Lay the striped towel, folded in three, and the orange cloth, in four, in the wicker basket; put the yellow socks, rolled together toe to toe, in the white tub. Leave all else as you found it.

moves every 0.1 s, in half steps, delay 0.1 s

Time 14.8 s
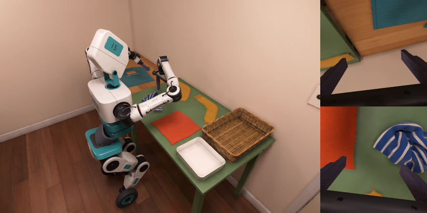C537 R501691546500600500445500584128e516645476 L461690667559571539452491587128e351635616

L549446502530524462500e476520498
L548440492530526462500e478522499
L540430485532528458500e476524498
L530418478536532456500e473532499
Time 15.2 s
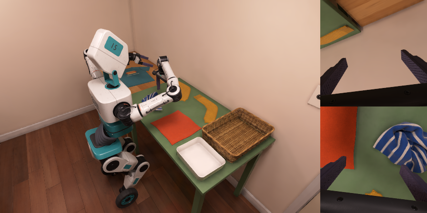C537 R501691546500600500445500584128e516645476 L471678667583541539465482592128e346639616

L517406473538532455500e471546503
L504404468544534453500e472558505
L495410451547536455500e476568507
L488428430548540458500e485570510
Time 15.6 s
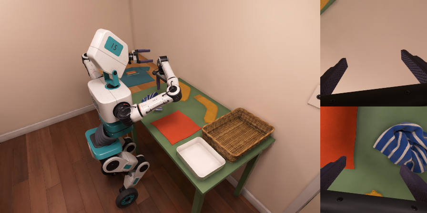C537 R501691546500600500445500584128e516645476 L474658660598500521480463591128e340648616

L484446407549544461500e493572512
L481472392550548466500e508568515
L482494390553548470500e522568519
L486516404552542476500e528572520
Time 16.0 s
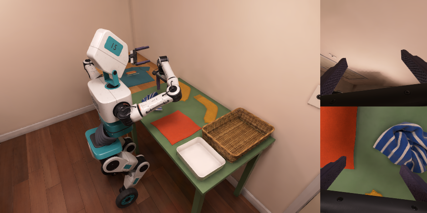C537 R501691546500600500445500584128e516645476 L470648639594472482495434575128e338662619

L494530419551536482500e539570524
L503544428550534488500e547552523
L511554429549534493500e556536523
L515562431550534496500e563530523
